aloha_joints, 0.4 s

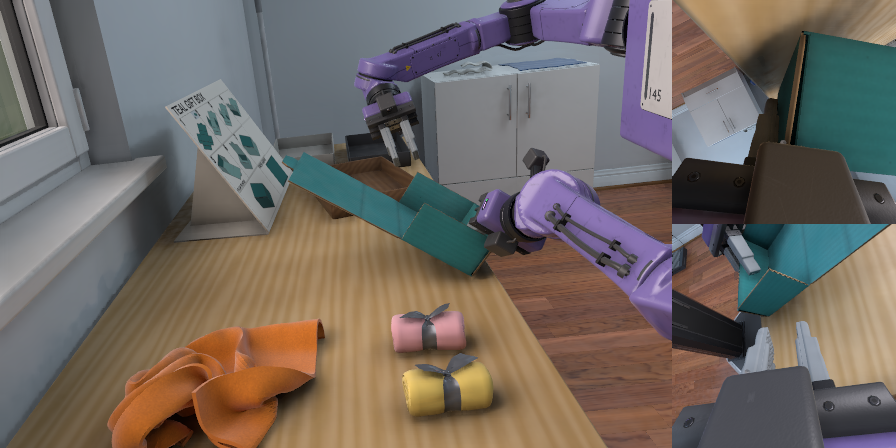R joints 104 73 63 93 -5 -92 -51, 462 -277 915, -18 78 -60, 97 2 -25, 26. L joints 49 41 94 126 17 36 -22, 369 -88 825, 30 -83 -48, 81 -4 58, 14. Torso joints 685. Base. Camera 535 733 1172, 6 -93 -35, -99 -3 -11
[0.859, 0.720, 1.636, 2.206, 0.305, 0.621, -0.382, 0.15, 1.820, 1.276, 1.107, 1.626, -0.082, -1.613, -0.891, 0.27, 0.685, 0.000, 0.000, 0.000]

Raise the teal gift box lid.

[0.858, 0.720, 1.637, 2.206, 0.303, 0.621, -0.382, 0.00, 1.748, 1.144, 1.092, 1.417, 0.187, -1.705, -0.792, 0.27, 0.685, 0.000, 0.000, 0.000]
